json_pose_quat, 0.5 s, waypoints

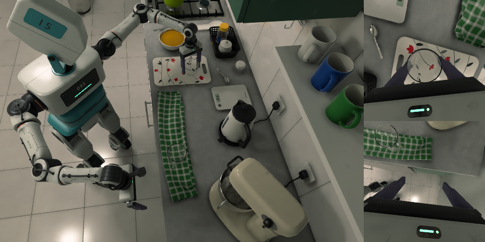R 648 -171 172, 22 22 -95, 71 -71 0, 128. L 368 591 74, 16 -6 -99, -38 -92 0, 96. Camera 898 -325 1237, -26 43 -86, 80 59 5
{"right": {"position": [0.648, -0.171, 0.172], "rotation": [0.060, -0.912, -0.378, -0.144], "gripper": 0.128}, "left": {"position": [0.368, 0.591, 0.074], "rotation": [0.015, 0.977, -0.195, 0.082], "gripper": 0.096}}

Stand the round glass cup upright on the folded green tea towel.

{"left": {"position": [0.442, 0.421, 0.077], "rotation": [0.016, 0.977, -0.196, 0.082], "gripper": 0.093}}
